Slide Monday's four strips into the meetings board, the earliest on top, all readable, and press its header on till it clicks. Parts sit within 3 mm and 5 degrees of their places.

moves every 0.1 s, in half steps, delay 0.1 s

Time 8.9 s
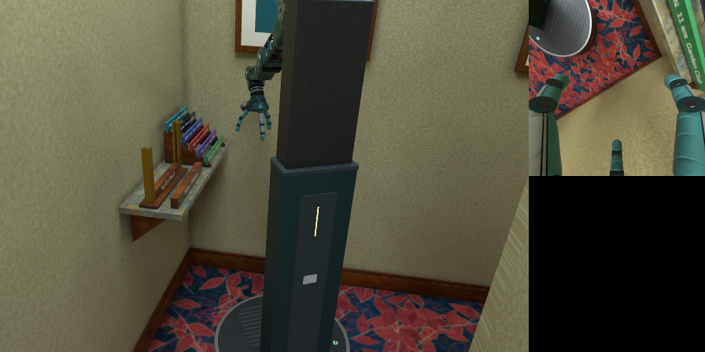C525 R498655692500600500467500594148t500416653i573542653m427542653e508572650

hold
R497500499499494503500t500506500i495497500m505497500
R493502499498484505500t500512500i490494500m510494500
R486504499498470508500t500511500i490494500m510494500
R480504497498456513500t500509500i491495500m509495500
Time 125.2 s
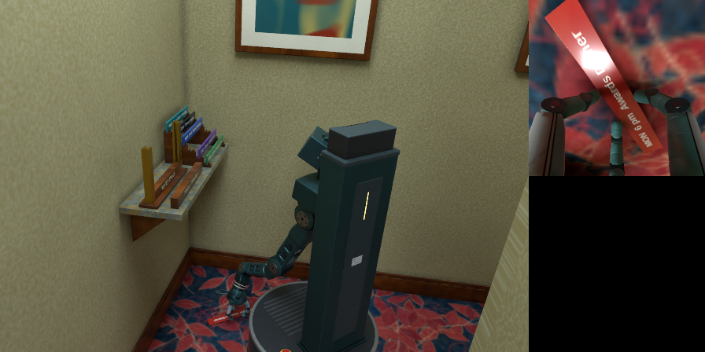C525 R483878654498600505555497584063t500460652i535520653m466520652e533784626

R485468498518512506500t500483500i515508500m485509500
R476478496527518507500t500482500i516509500m484509500
R472486497529520509500t500482500i516509500m484510500
R473492499531520508500t500482500i516509500m484509500
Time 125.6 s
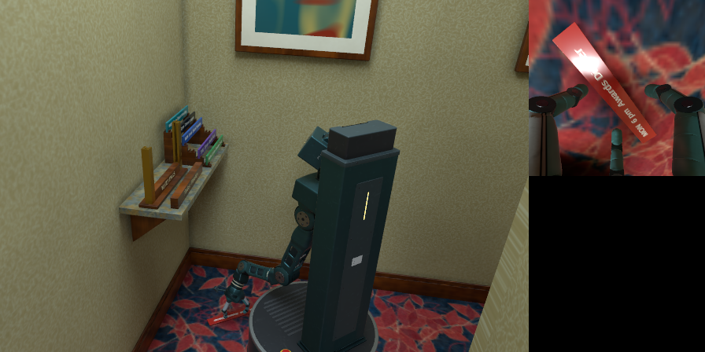C525 R478873654495598521564487576106t500438653i553530653m448530653e539788616

R473492499531520508500t500485501i516509500m484509500
R473490499532520510500t500485500i516509499m484509499
R475492500532520510500t500491500
R476492502531518508500t500492499
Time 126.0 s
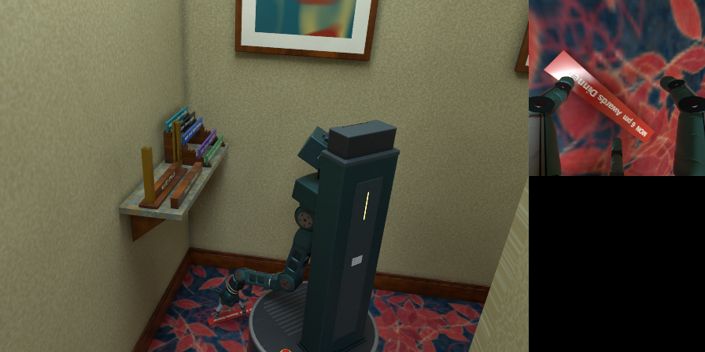C525 R473871654494590543575476561148t500419653i572541652m428541652e543790610

R478492502527516507500i501501500m499501500
R484500500520512507500t500498500
R489510499514508505500
R494510500t500501500
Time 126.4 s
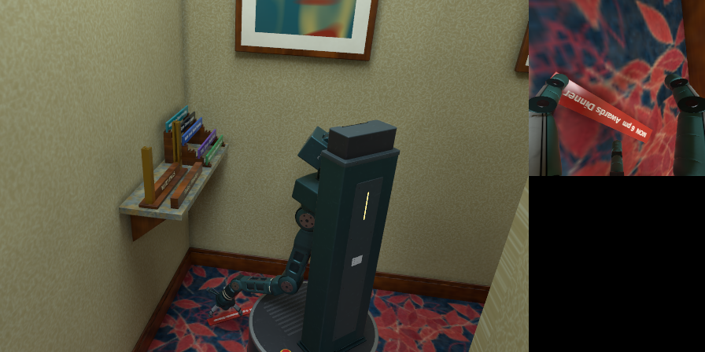C525 R469870655495582556582471550148t500415652i573542652m427542652e542790608

hold
hold
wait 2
R503506503501500502500
R505512505
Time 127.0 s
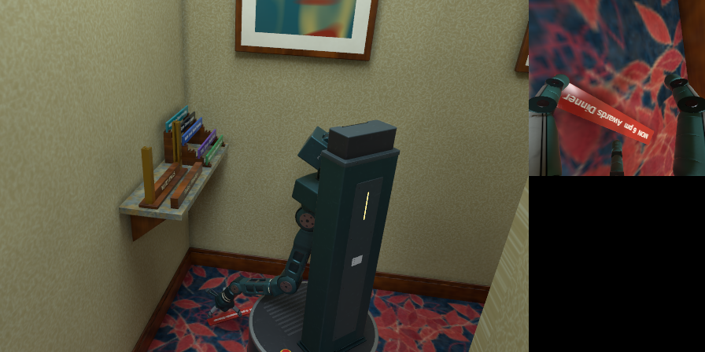C525 R469871655495582557582471549148t500416652i573542652m427542652e541790608

R505514503501502502500
R500512500499502502500
hold
R500504500
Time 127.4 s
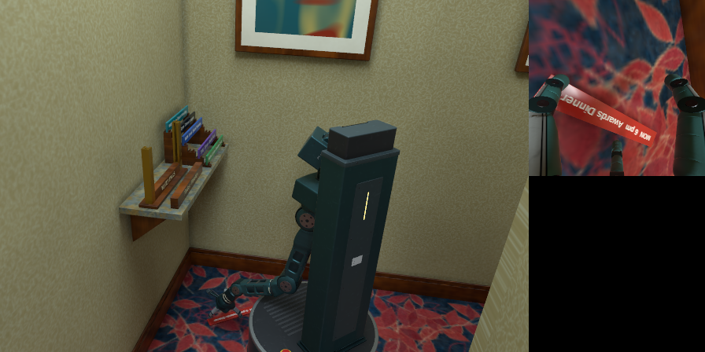C525 R470874655494582557583472549148t500416652i573542652m427542652e541789609

hold
hold
hold
R499502504500498500500
R498504507
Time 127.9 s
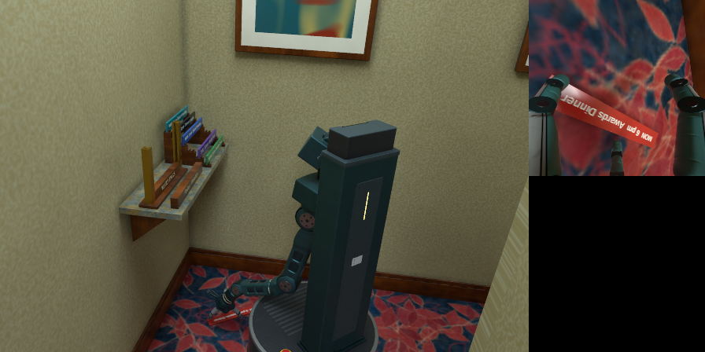C525 R470874656494582557583472549148t500416652i573542652m427542652e541789609

R497506505502498499500
R501508502501500496500
R501508502502500493500
R500508500502500491500
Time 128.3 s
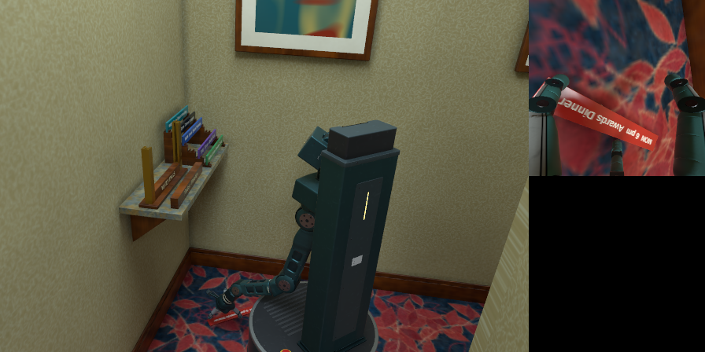C525 R469875657495582557582471549148t500416652i573542652m427542652e539789610

R500508500
R499504502
Rt500499500
R500504506
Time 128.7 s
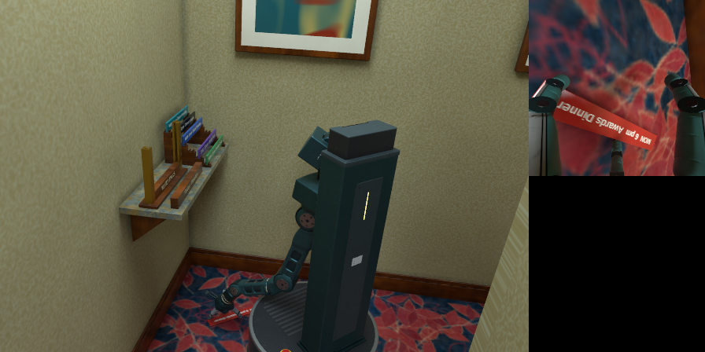C525 R469875657496582557581469550148t500416652i573542652m427542652e537789610

hold
hold
hold
R502484501m500500501
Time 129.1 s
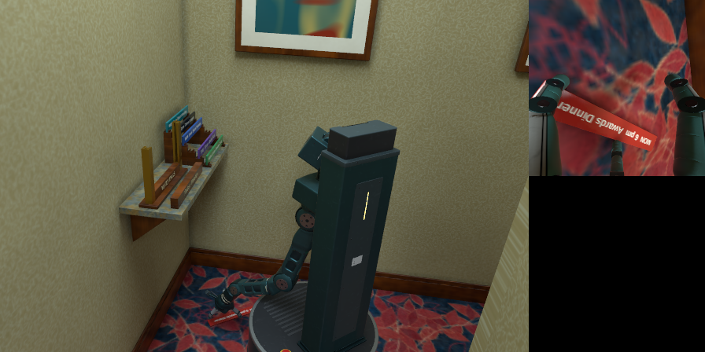C525 R469875657496582557581469550148t500416653i573542652m427542652e537789610

R504466501499500496500t500499500
R511462501490494494500
R519476501480488493500
R523492500473484493500t500501500
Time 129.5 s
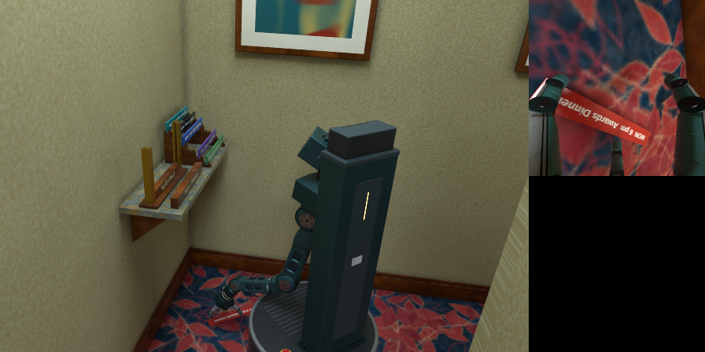C525 R470870657497585553579470554148t500415652i573542652m427542653e541789610

R527502499469482492500
R529504499469480492500
R531504498467478492500
R528504497467480492500
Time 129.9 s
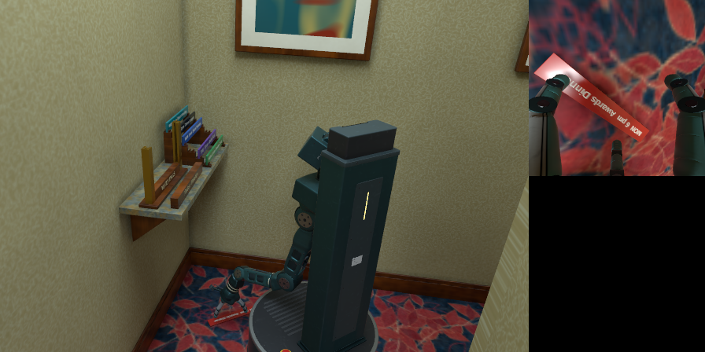C525 R476870656496594533569479569148t500416652i573542652m427542653e541789614

R527504499469480492500
R526506497469480492500
R526506497469482492500
R520506499476486494500
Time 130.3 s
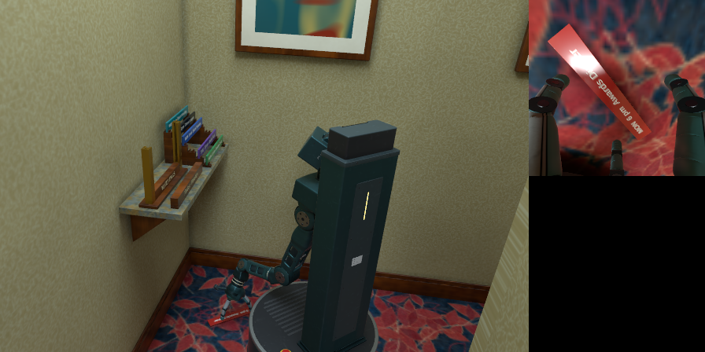C525 R482871655497599511557493582148t500416652i573542652m427542653e536786622

R515504500484490494500
R508502498491496496500
hold
hold
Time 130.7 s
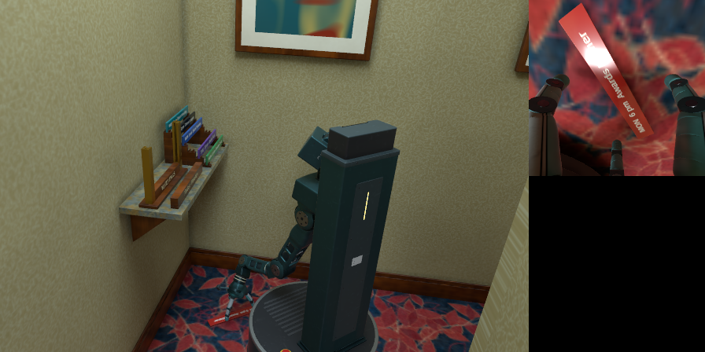C525 R484872654500600500552500585148t500416652i573542652m427542653e534785626

hold
Rt500506503i497498502m503498501
Rt500534510i484491507m512493505
Rt500568508i464479511m531482510
Rt500591492i453473508m549472508
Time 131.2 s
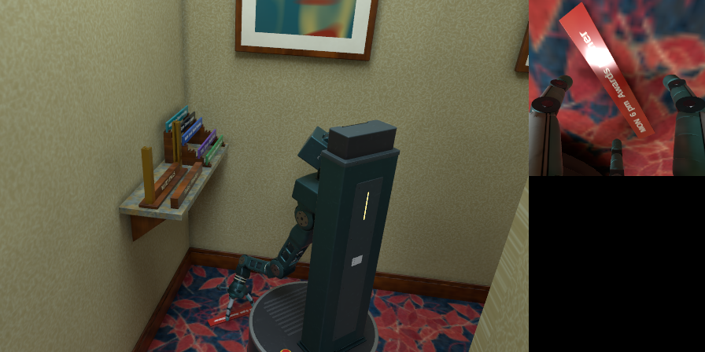C525 R484872654500600500552500585128t500436660i565538656m433539656e534785626

Rt500585474i458476503m548472503
Rt500553475i476486500m531482500
hold
Rt500508493i493496499m505497499
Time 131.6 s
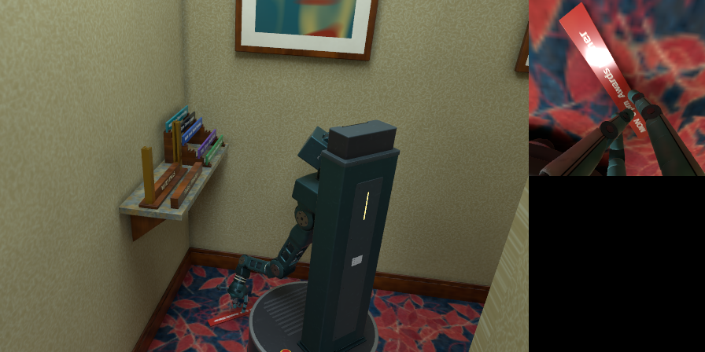C525 R484872654500600500552500585035t500530639i522512663m481511662e534785626

hold
Rt500496503i499499500m498501500
Rt500470519i516509501m482510502
Rt500437527i537521498m462522499
